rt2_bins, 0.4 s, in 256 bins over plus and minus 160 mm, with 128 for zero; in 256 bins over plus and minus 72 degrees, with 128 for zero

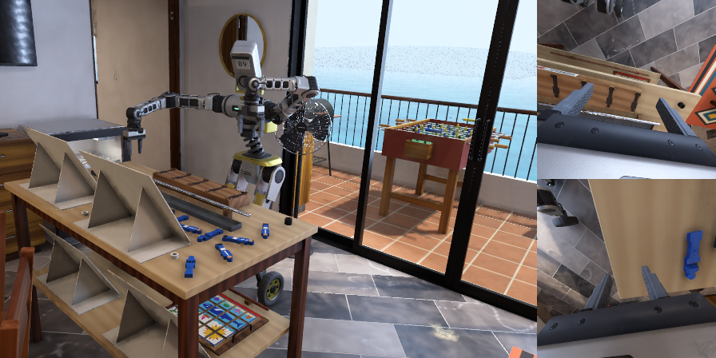R 511 -389 77, 0 0 -100, 100 5 0, 52. L 410 349 289, 0 0 -100, 0 100 0, 110. Base. Camera 1736 1536 610, -75 -60 -29, -64 77 5

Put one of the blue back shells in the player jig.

0 128 128 128 128 128 128 134 128 128 128 128 128 128 0 182 128 127
